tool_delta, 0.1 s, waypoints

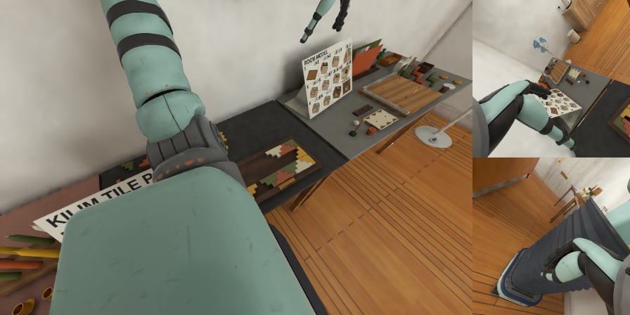R 307 570 -190, 0 100 0, -98 0 -20, 5, tips 13 31 105, 18 48 105, 3 48 105. L 199 152 466, 0 98 19, -91 8 -41, 81, tips 13 10 103, 18 -89 104, 3 -90 105. Base. Head 66 54. Camera 635, -4 82 57, 100 5 0

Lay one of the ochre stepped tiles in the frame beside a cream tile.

R500500501499500501499t500500500i500499500m500499500 L467485540511475507500 B500500500 E499500
